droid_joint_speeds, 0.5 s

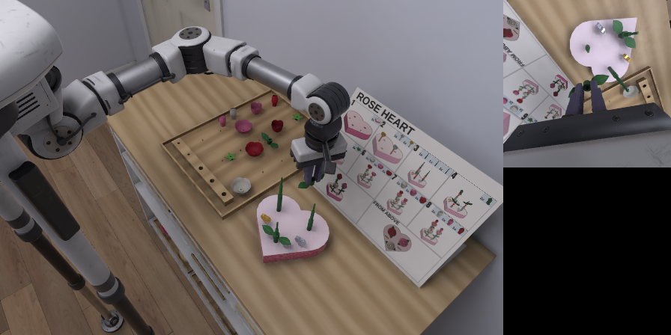R joints 12 93 86 91 86 94 28, 542 -463 180, 0 1 -100, -76 65 0, 14. Torso joints 690. Base. Camera 3 -637 858, 55 35 -76, 54 -84 0

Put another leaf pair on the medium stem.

[0.19, 0.02, -0.01, -0.05, -0.02, 0.01, 0.09, 1.00, 0.000, 0.000, 0.000, 0.000]
